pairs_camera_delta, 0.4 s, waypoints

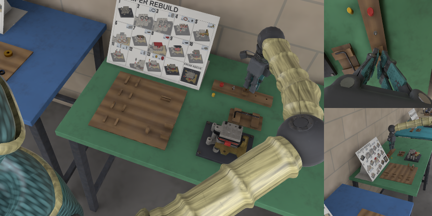R 355 -89 1247, -6 62 78, 75 -49 44, 8. Base. Camera 971, 7 -62 -78

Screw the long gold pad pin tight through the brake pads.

position x=-12 y=-13 z=-53 rotation rx=-0.3 ry=-0.7 rz=-1.1 grip=-8 | base forward=+0 left=+0 turn_left=+0.0
